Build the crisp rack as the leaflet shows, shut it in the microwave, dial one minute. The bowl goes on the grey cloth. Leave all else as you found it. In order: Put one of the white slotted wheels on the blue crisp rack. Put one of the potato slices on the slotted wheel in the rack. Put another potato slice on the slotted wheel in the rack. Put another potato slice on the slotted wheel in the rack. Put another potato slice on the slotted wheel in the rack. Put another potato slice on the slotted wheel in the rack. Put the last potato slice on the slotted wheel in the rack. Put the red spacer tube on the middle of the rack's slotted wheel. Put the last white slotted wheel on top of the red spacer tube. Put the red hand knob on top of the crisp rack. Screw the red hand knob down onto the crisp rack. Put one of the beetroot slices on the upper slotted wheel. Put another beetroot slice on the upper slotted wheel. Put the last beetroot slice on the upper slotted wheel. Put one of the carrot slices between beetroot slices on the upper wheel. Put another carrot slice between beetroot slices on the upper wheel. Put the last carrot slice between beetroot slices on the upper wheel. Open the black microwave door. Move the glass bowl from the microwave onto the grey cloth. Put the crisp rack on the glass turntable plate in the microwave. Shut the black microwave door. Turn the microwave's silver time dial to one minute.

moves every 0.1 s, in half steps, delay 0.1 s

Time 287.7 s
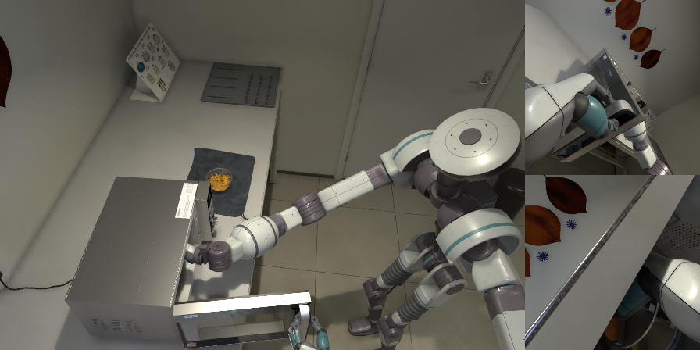C547 R403812438415512449449500586088t533525653i530596655m506672641e552831510 L535805383487508599599499513000t521455651i534431653m508438648e676784304

R582490522e529558557
R604498510e537568552
R611498490e541564534
R613498478e542556520
R613498478e543552516
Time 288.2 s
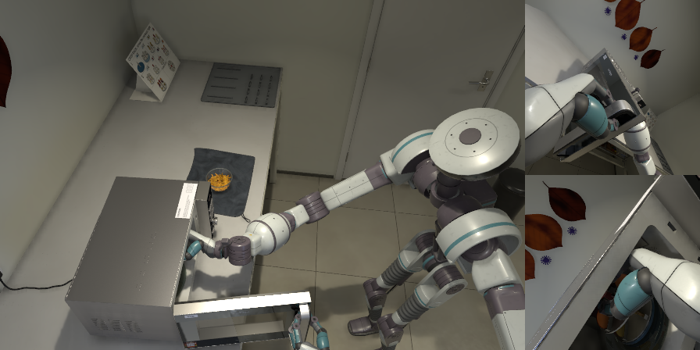C547 R423810441415512449449500586088t533525653i530596655m506672641e559843520 L535805383487509599599499513000t521455651i534431653m508438648e676784304

R612498482e543550516
R614502487e543550516
R615500493e543546516
R615500495e545542516
R614498505e544540520
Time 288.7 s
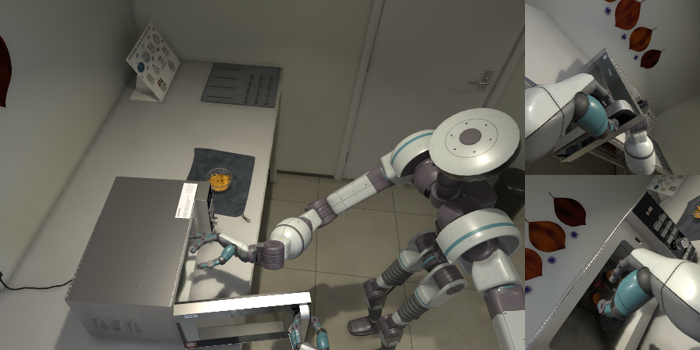C547 R456810437415512449449500586088t533525653i530596655m506672641e572858525 L535805383487508599599499513000t521455651i534431653m508438648e676784304

R611496516e544540528
R601498542500502500500e544538542
R586498566500504500500e543532554
R564496588500506500500e540522570
R547498603500506498500e535516580
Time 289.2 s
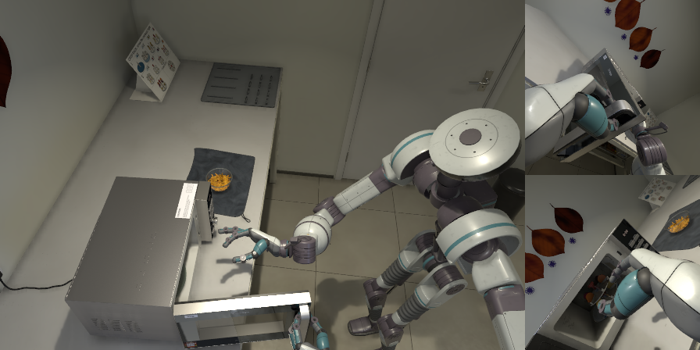C547 R481809447414512451450500587088t533525653i530596655m506672641e583867537 L535805383487508599599499513000t521455651i534431653m508438648e676784304

R536496608500506498500e534510586
R534498610502506500500e536508588
R534496610502506500500e538504588
R532498609500508500500e540500588
R530496609500508500500e542494588 Lt500485495i497516494m500507496
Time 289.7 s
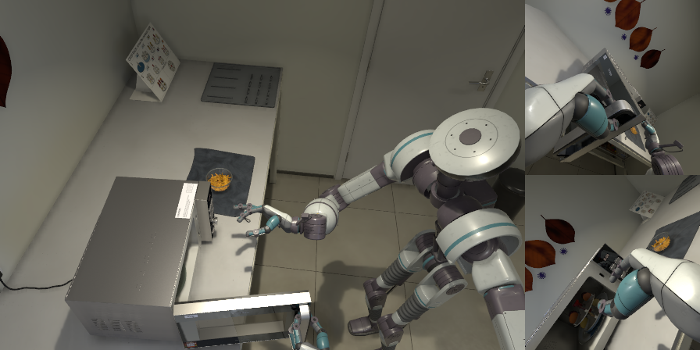C547 R490809475412514455455500589088t533525653i530596655m506672641e593869560 L535805383487508599599499513000t521455651i534431653m508438648e676784304

R526496611500508498500e544488590
R522498611500506498500e544484592
R516498612502506498500e546480593
R512500612502508498500e548476593
R507494613500508500500e548468591 Li496515494m499506497
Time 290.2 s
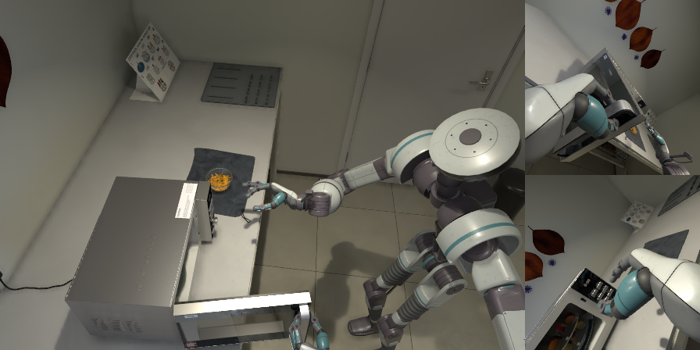C547 R496809505410515460460500591088t533525653i530596655m506672641e605864585 L535805383487508599599499513000t521455651i534431653m509438648e676784304

R501496613500508500500e550462589
R496498612502508498500e550458587
R490496612e547454581
R484496611500506498500e547452577
R482500611500508500500e546452569
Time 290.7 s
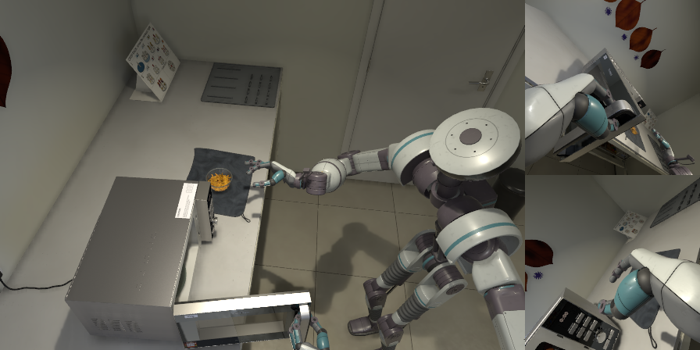C547 R495808531408516464464500593088t533525653i530596655m506672641e615855603 L535805383487508599599499513000t521455651i533431653m509438649e676784304

R482496611500508500500e544450562
R482502611502508498500e547454559
R483498613502508498500e545454552
R484500607500508498500e544458544
R487500597500506500500e539466534
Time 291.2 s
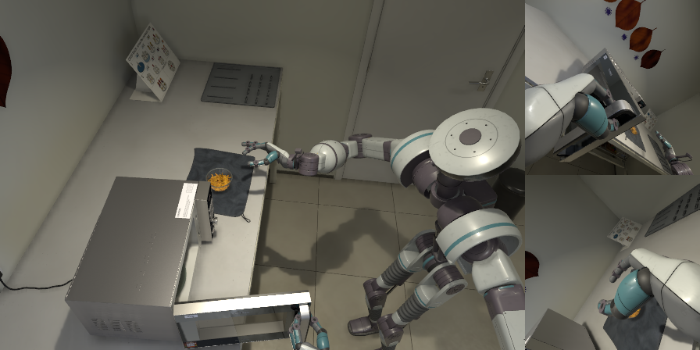C547 R489808563406517470470500595088t533525653i530596655m506672641e630840622 L535805383487508599599499513000t521455651i533431653m509438649e676784304

R491498573500506500500e528476523
R495502550e517486514
R498498524
hold
hold
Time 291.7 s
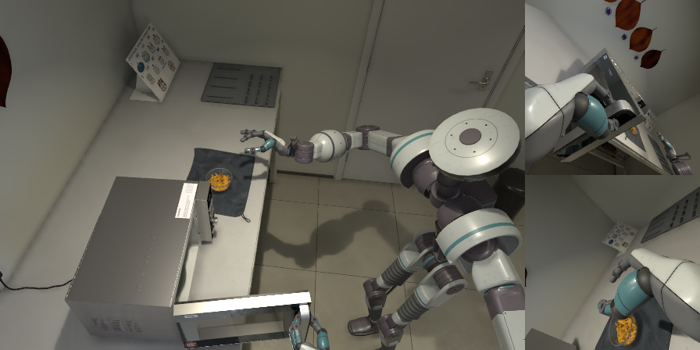C547 R487808578405517472472500596088t533525653i530596655m506672641e635836626 L535805383487508599599499513000t521455651i533431653m509438649e676784304

hold
hold
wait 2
R502502500
hold
hold
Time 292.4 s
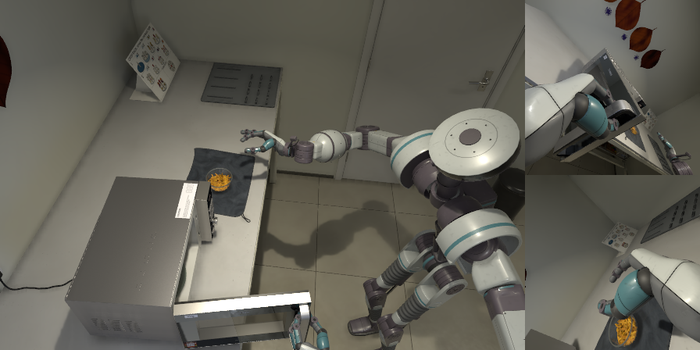C547 R487808578405517473473500596088t533525653i530596655m506672641e635837626 L535805383487508599599499513000t521455651i533431653m509438649e676784304

hold
L502500520500492502500
L500500542500486502500
L499500556500482502500
R500500500 L497500556498480502500
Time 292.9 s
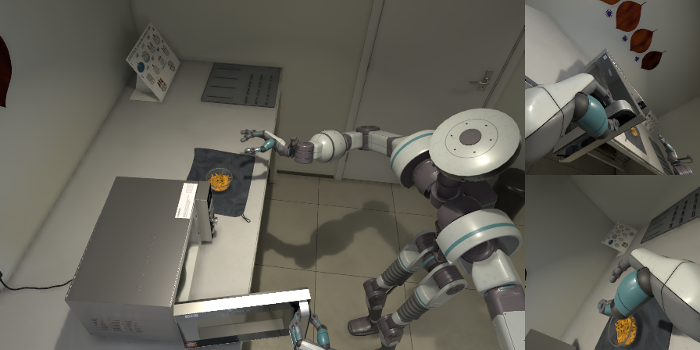C547 R487808577405517473473500596088t533525653i530596655m506672641e635837626 L535805388482508598598500518000t521455651i533431653m509438649e676785304

L495500556498480502500
L493500556500482500500
L491500557500482500500
L488500559500480502500
L486500559500480502500
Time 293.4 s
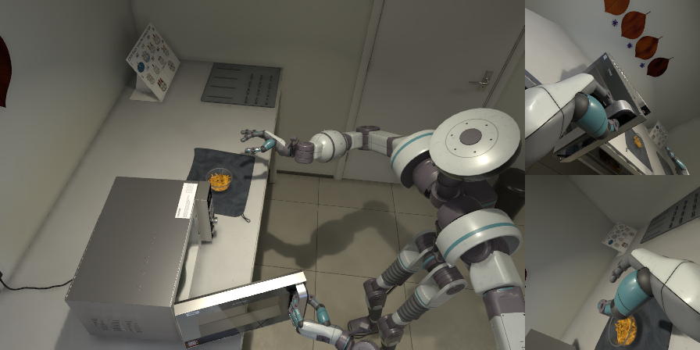C547 R487808577405517473473500596088t533525653i530596655m506672641e635837626 L533805403467509594594499533000t521456651i533432653m509438649e674797306

L484502561500478502500
L477502578500474502500e448620545
L469502596500470500500e418624557
L458502605500466500500e387616568
L452502608500462502500e362602577
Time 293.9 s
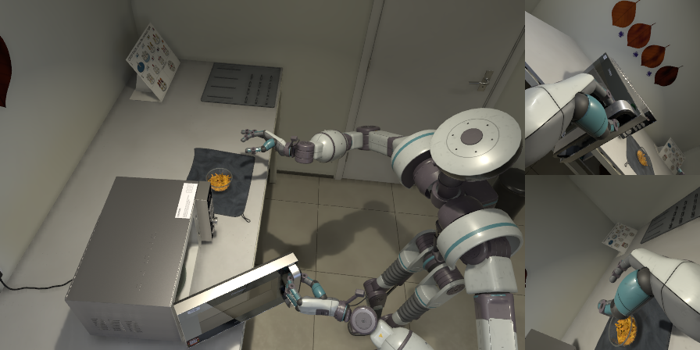C547 R488808577405517473473500596088t533525653i530596655m506672641e635837625 L527805422448509585585499552000t521456651i533432653m509438648e658825318

L444502607500462502500e341578588
L436502604500462502500e330554597
L431502596500464502500e332532603
R498500500 L427502590498466502500e346530616
L422502585498464500500e363540636
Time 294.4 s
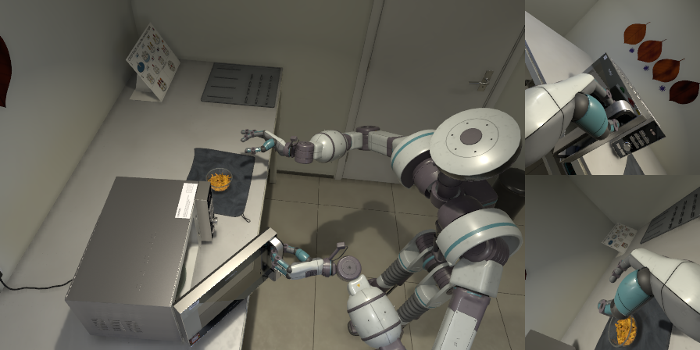C547 R487808578405517473473500596088t533525653i530596655m506672641e635837625 L511805448425508565565499576001t521457651i533432653m509439648e618839342

L414502584498464500500e377542653
L408502580500462500500e389532658
L403502575500462502500e399518657
L399502569498462502500e409502652
L398502563498464500500e420488647
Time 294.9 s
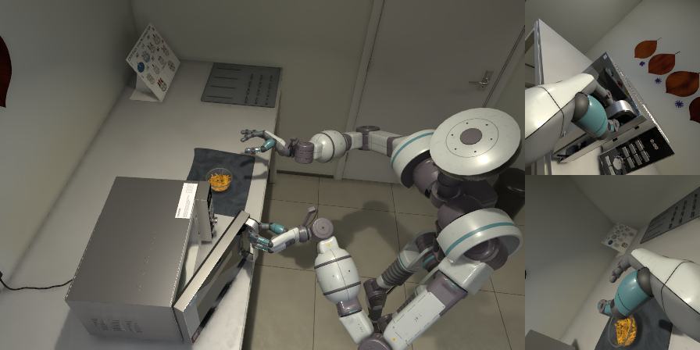C547 R487808578405517473473500596088t533525653i530596655m506672641e635837625 L488805468408508539539499592000t521457651i533433652m509439648e590845381

L407502552498468500500e434480628
L422502539498472502500e450478604
L441502527498478502500e463478577
L456502518498484500500
L465500513498488500500
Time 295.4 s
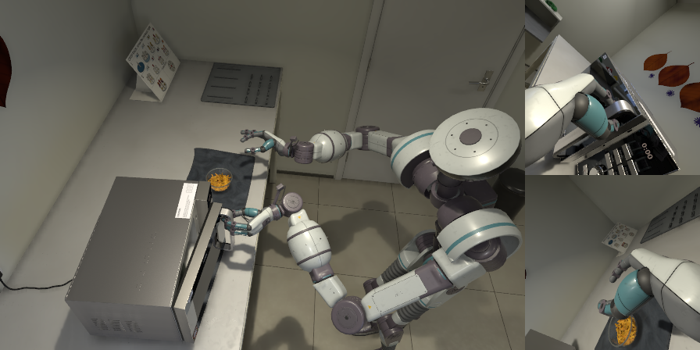C547 R487808577405517473473500596088t533525653i530596655m506672641e635837625 L468805477402509517517499599001t521456651i533432653m509439648e578840406

L469500511498488500500
L473500510498490502500
L477500508500492502500
L481500506498492502500e484480519
L481500506498492500500e481472514
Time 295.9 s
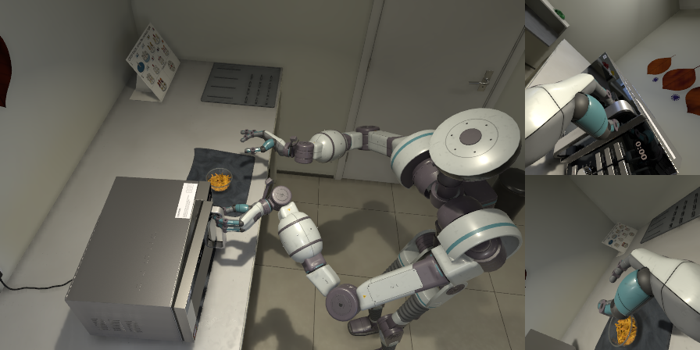C547 R487808577405517473473500596088t533525653i530596655m506672641e635837626 L461805479401509510509499600001t521456651i533432653m509439648e575837413

L483500506498494500500e481470510
L485500507498494500500e483472510
L494500503e487480505
L500500502e494492501
Le498496500
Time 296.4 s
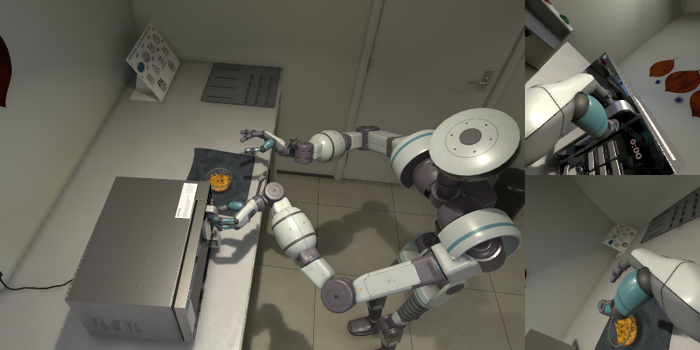C547 R487808577405517473473500596088t533525653i530596655m506672641e635837626 L457805480401509505505499600001t521457651i533432653m509439648e571832415

hold
L500500500500500500500
hold
Lt501483495i498512495m499506497
hold
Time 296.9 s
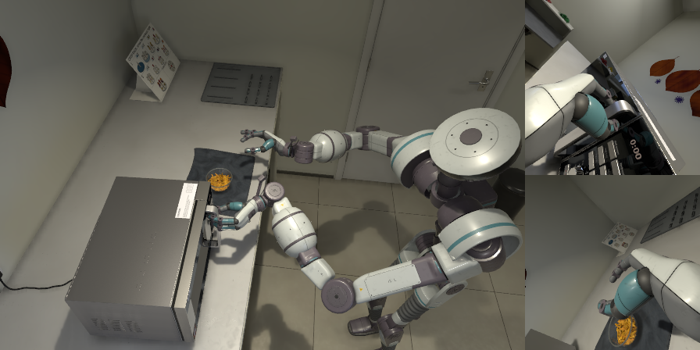C547 R487808577405517473473500596088t533525653i530596655m506672641e635837626 L457805480401510506505499600001t521457652i533432653m509438649e571832415

hold
Lt500491498i499506498m499503498
Lt499500500i499500500m500501500
Lt500501500m500499500
Lt500501500i499500500
Lt500501500i500500499m500499499
Li500499500
Lt500505500i501495500m501495500
Lt500512501i501487501m501482503
L500500500t500518501i501481501m500474504
Lt500513501i500485501m499478504
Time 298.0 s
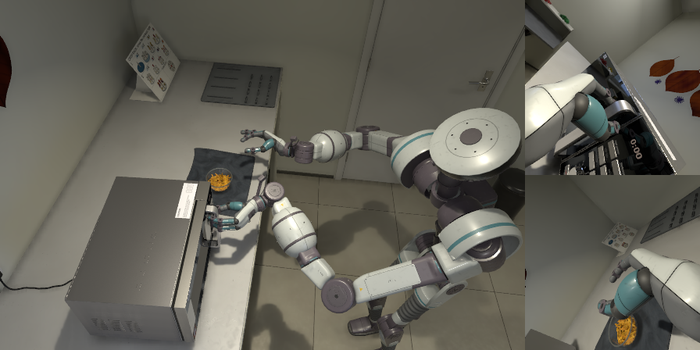C547 R487808577405517473473500596088t533525653i530596655m506672641e635837626 L457805480401509505505499600022t521466652i534422653m510426651e571832415

Lt500506501i500493501m499490503
hold
L508500501m500501501
L526500500498498502500e510518499
L546506502500498500500e526544504
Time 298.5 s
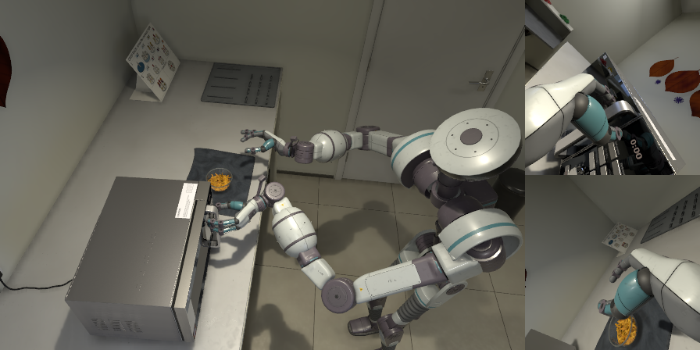C547 R487808577405517473473500596088t533525653i530596655m506672641e635837625 L458805480401509505505499600044t521475653i534411655m509410655e571832415

L564512502504500500500t500499500e534554503
L560518506512500499500e532546505
L537524510524500498500e521528510
L515536515532500497500t500499500e509514513
L502540518536500497500e501504510
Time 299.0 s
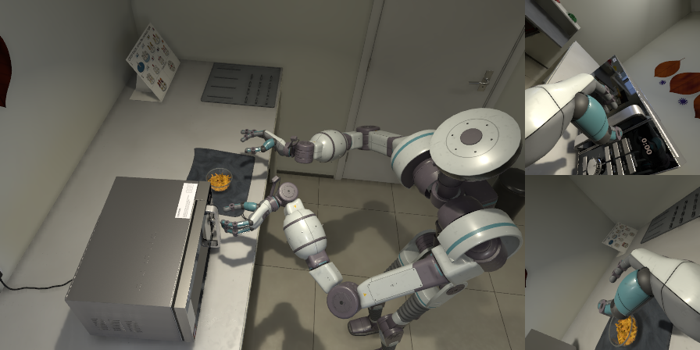C547 R487808577405517473473500596088t533525653i530596655m506672641e635837626 L471810482401510506505488599043t521474653i534411655m509411655e578843416

L498542522537502495500e501502510
L498538522537502495500e516520524
L500540522535502495500e541552552
L502544522535502495500e561572574
L502542524535502495500e570572585
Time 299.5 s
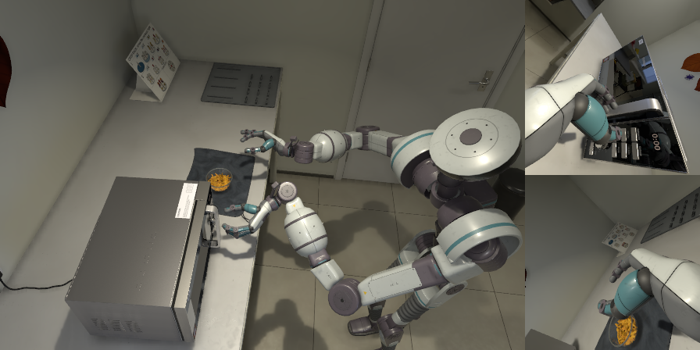C547 R487808577405517473473500596088t533525653i530596655m506672641e635837626 L470820488401510511506457590042t521474653i534411655m509411655e586851426

L500540522536502497500e572562587
L500544520536502497500e572554587
L502544518534502497500e572544587
L502540520534502497500e566534585
L502536520532500497500e561524578
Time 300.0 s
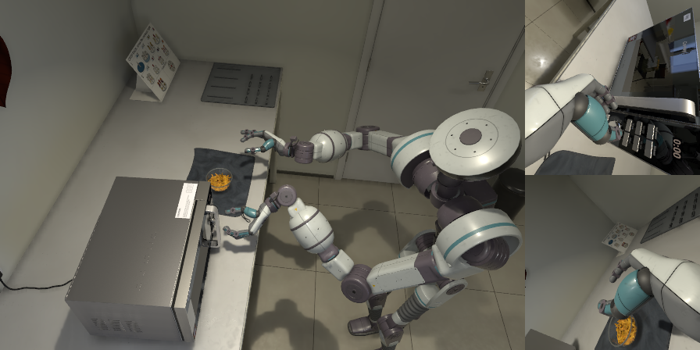C547 R487808577405517473473500596088t533525653i530596655m506672641e635837626 L470831493402510517505430571042t521473653i534411655m509411655e603864449

L500534516526500498500e548516565
L501522510518500500500e536508546
L502514504510500499500e520504526
hold
L500504500
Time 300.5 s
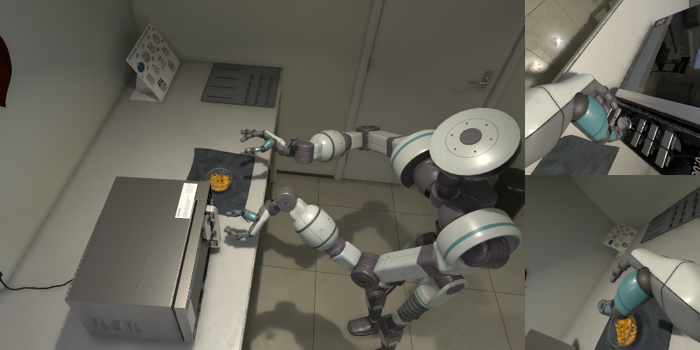C547 R487808577405517473473500596088t533525653i530596655m506672641e635837626 L471837497402508519505418557042t521473653i534411655m509411655e611866459

L500502500500500500500
hold
L500500500
L498498500
L486500501
L472500503
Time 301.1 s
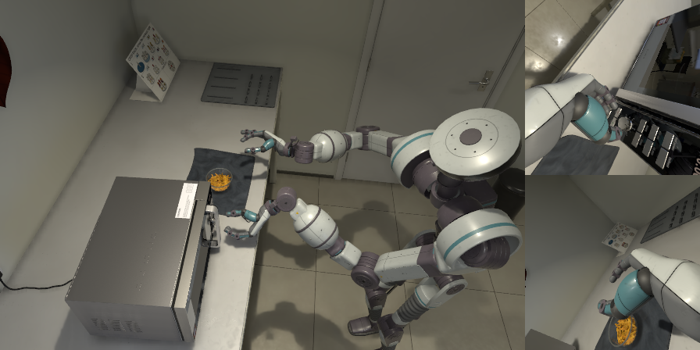C547 R487808577405517473473500596088t533525653i530596655m506672641e635837626 L470837497402508519504418557042t521473653i534411655m509411655e610866459

L462500502
L460500502
L464500503e481480514
L470498503e486482517
L484498500
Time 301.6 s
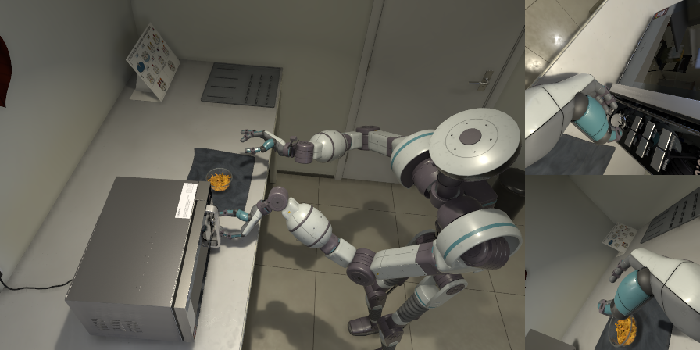C547 R487808577405517473473500596088t533525653i530596655m506672641e635837626 L461837497402508519504418557042t521473653i534411655m509411655e605861462

hold
hold
L500498500
hold
hold
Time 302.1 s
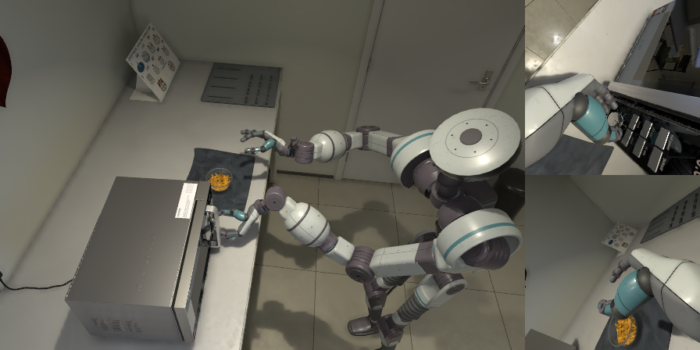C547 R487808577405517473473500596088t533525653i530596655m506672641e635837626 L459837497402508519504418557042t521473653i534411655m509411655e605860462

Lt500496500i500503500m500504500
Lt500494500i500505500m500505500
Li500505500m500505500
Lt500495500i500505500m500505500
Lt500495500i500505500m500505500
Li500505500m500505500
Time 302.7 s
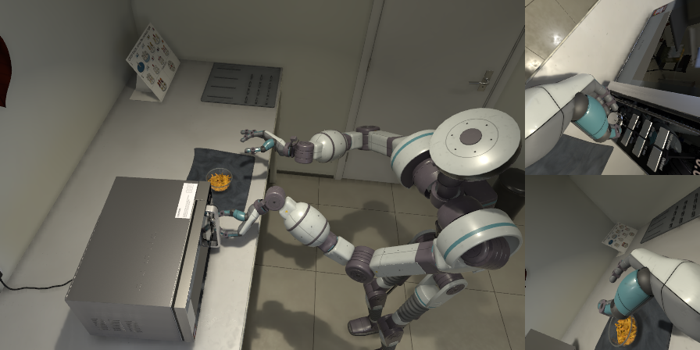C547 R487808577405517473473500596088t533525653i530596655m506672641e635837626 L459837497402508519504418557031t521468653i534416655m509416655e605860462

Lt500501500i500505500m500505500
Li500505500m500501500
Lt500494499i500501500m500502499
Lt501488497i499502499m500503498
Lt501486497m500504498
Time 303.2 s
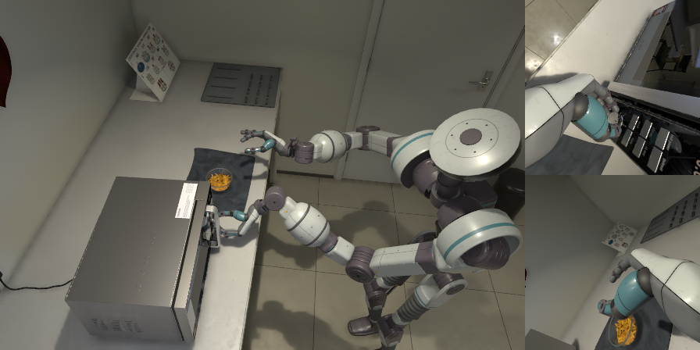C547 R487808577405517473473500596088t533525653i530596655m506672641e635837626 L460837497402508519504418557025t521467654i534421655m509421655e605860462

Lt501490498m500503499
Lt501490498i499504499m500505499
hold
Li500505499
L500502500494500499500t501489498
L500502500486500501500e488500481
L498500500476500502500t500488497e479498464
L498500500470500503500t500487497m499505498e472494455
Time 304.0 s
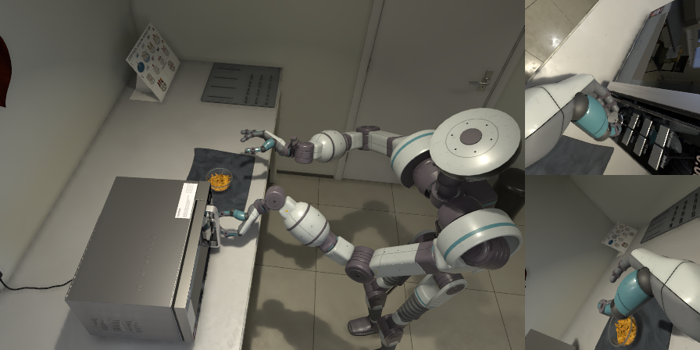C547 R487808577405517473473500596088t533525653i530596655m506672641e635837626 L460837497402509518505422563024t522465654i534421655m509421655e602860459

L498500500464500503500i499505498e466490451
L498500500462500502500e463486446
L498502500462500502500e463484448
L498502500462500502500m500505498e463480448
L498502500462500502500e460476450
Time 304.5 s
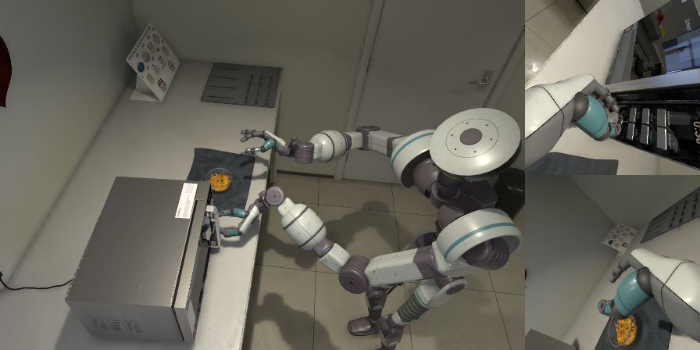C547 R487808577405517473473500596088t533525653i530596655m506672641e635837626 L460837498402511515506447584023t522465654i534422654m509421655e593856446

L498502500462500502500e460472452
L498502500462500502500e460468454
L498502500462500500500e460464456
L498502500462502500500e460462458
L498502500462502502500e461460462
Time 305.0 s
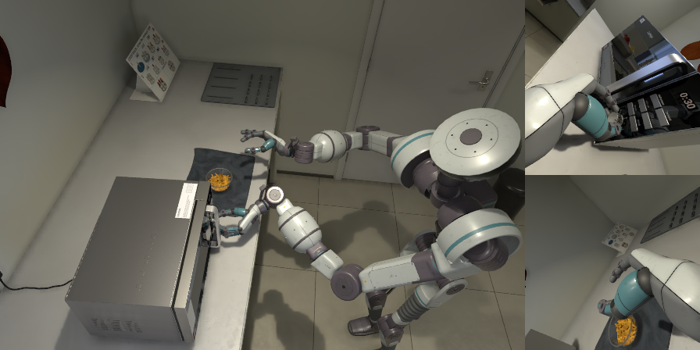C547 R487808577405517473473500596088t533525653i530596655m506672641e635837626 L460837498401513510507478597023t522465654i534421654m509421655e583848435

L498502500464500503500e463458466
L498500500468500501500e464458473
L498500500476500500500e472464479
L498502498482500500500
Le491484493
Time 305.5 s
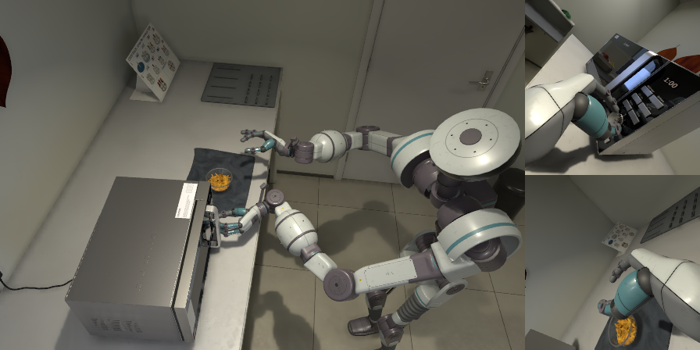C547 R487808578405517473473500596088t533525653i530596655m506672641e635837626 L460837498401513507507505600023t522465654i534421654m509421655e576840429

hold
Lt499487496
hold
L500500498500500500500
hold
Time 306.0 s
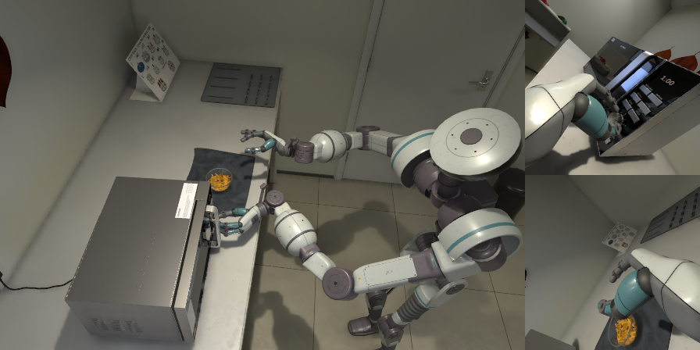C547 R487808578405517473473500596088t533525653i530596655m506672641e635837625 L460837498401513506507509599023t522465653i534422654m509422654e575838428

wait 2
Lt499489497i499504499m500504498
Lt499495499i500502500m500502499
Lt500501500i500499500m500499500
hold
Li500499500m500498500
L498500500t500501500i500499500
Lt500502500i500497500m500496500
Lm500496500
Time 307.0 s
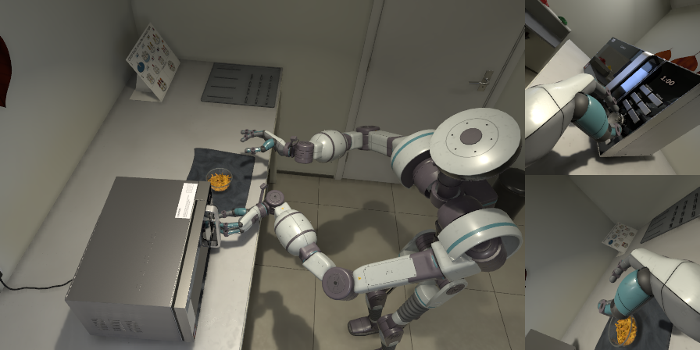C547 R487808578405517473473500596088t533525653i530596655m506672641e635837625 L460837498401513505507509599027t522468653i534419654m509421654e575838429

Li500499500m500495501
Lt500499500m500495501
L500500498t500499500m500495501
L511500495m500495501e496494484
L525500494500502498500m500495501e491488471
L545500492e497496464
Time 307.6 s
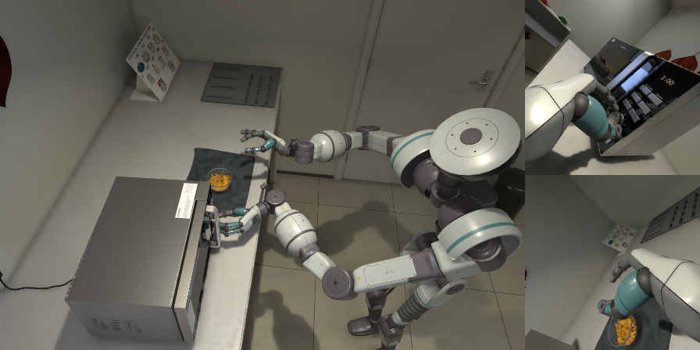C547 R487808578405517473473500596088t533525653i530596655m506672641e635837626 L461837498401513505507509599029t522468653i534418654m509418654e574837426

L565500494e508512463
L575502497i500499500m500500499e515522467
L572498499m500501499e523532474
L558496499e524530484
L542500498t499499500m500501500e517522490
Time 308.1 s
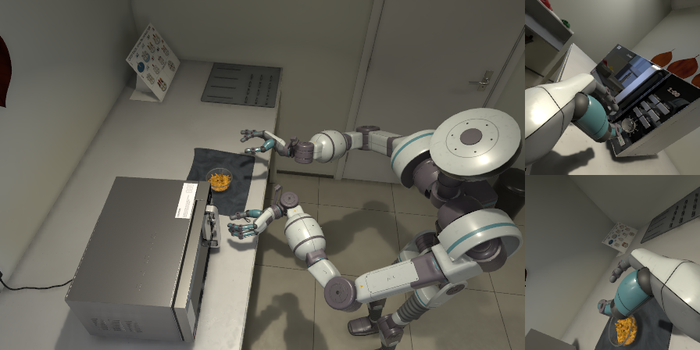C547 R487808577405517473472500596088t533525653i530596655m506672641e635837626 L478837496401514506508509599031t522468653i534418654m509416654e578842418

L522498498
Li499499500
hold
hold
hold
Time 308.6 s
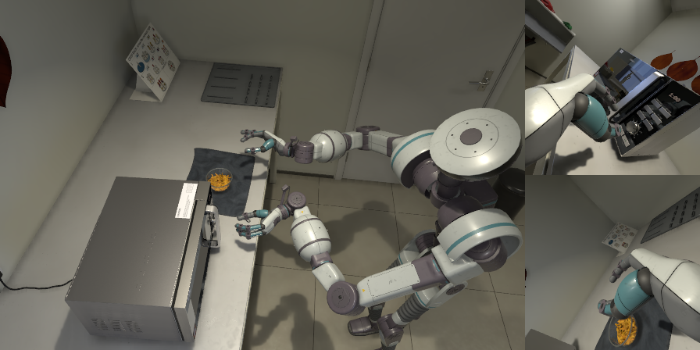C547 R487808577405517473473500596088t533525653i530596655m506672641e635837625 L482837496401514506507509599030t521467653i533417654m509416654e579843417

hold
hold
hold
hold
hold
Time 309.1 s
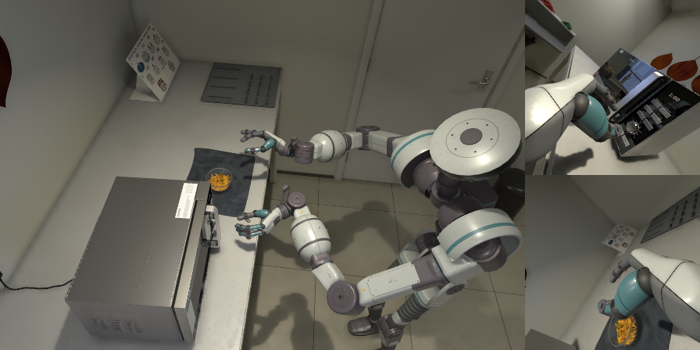C547 R487808577405517473473500596088t533525653i530596655m506672641e635837625 L482837496401514506507509599030t521467653i533417654m509416654e579844417

hold
hold
hold
hold
hold
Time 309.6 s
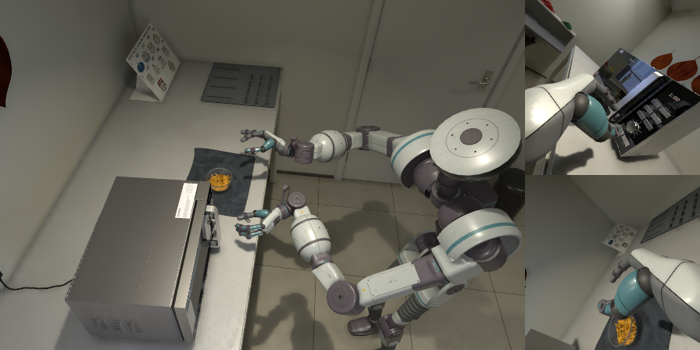C547 R487808577405517473473500596088t533525653i530596655m506672641e635837625 L482837496401514506507509599030t521467653i533417654m509416654e579844417

hold
hold
hold
hold
hold
